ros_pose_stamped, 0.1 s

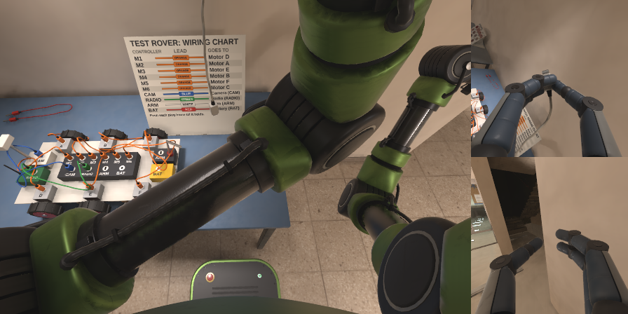R 568 -674 1317, 61 -79 -8, 79 61 -2, 20, tips 0 -19 145, 12 18 146, -12 18 147. L 427 88 1786, 76 64 -7, 57 -61 55, 1, tips 0 12 145, 12 2 143, -12 -14 147. Base. Head -1 60. Camera 100 -5 1647, 50 -1 -87, -3 -100 0
right_pose: {position: {x: 0.5681, y: -0.6743, z: 1.3167}, orientation: {x: 0.320, y: 0.663, z: -0.304, w: 0.605}}
right_gripper: {position: 0.0202}
right_thumb: {thumb_x: 0.0000, thumb_y: -0.0192, thumb_z: 0.1454}
right_index: {index_x: 0.0115, index_y: 0.0179, index_z: 0.1464}
right_middle: {middle_x: -0.0115, middle_y: 0.0184, middle_z: 0.1468}
left_pose: {position: {x: 0.4267, y: 0.0876, z: 1.7857}, orientation: {x: -0.586, y: -0.438, z: -0.680, w: 0.039}}
left_gripper: {position: 0.0009}
left_thumb: {thumb_x: 0.0000, thumb_y: 0.0118, thumb_z: 0.1452}
left_index: {index_x: 0.0115, index_y: 0.0022, index_z: 0.1425}
left_middle: {middle_x: -0.0115, middle_y: -0.0145, middle_z: 0.1465}
base: {forward: 0.0000, left: 0.0000, turn_left: 0.000}
head: {pan: -0.026, tilt: 1.047}

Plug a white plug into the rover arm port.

right_pose: {position: {x: 0.5683, y: -0.6738, z: 1.3169}, orientation: {x: 0.320, y: 0.663, z: -0.304, w: 0.605}}
right_thumb: {thumb_x: 0.0000, thumb_y: -0.0194, thumb_z: 0.1450}
right_index: {index_x: 0.0115, index_y: 0.0182, index_z: 0.1465}
right_middle: {middle_x: -0.0115, middle_y: 0.0190, middle_z: 0.1465}
left_pose: {position: {x: 0.4267, y: 0.0878, z: 1.7857}, orientation: {x: -0.586, y: -0.438, z: -0.680, w: 0.039}}
left_gripper: {position: 0.0000}
left_thumb: {thumb_x: 0.0000, thumb_y: 0.0019, thumb_z: 0.1413}
left_index: {index_x: 0.0115, index_y: 0.0015, index_z: 0.1429}
left_middle: {middle_x: -0.0115, middle_y: 0.0006, middle_z: 0.1405}
base: {forward: 0.0000, left: 0.0001, turn_left: 0.000}
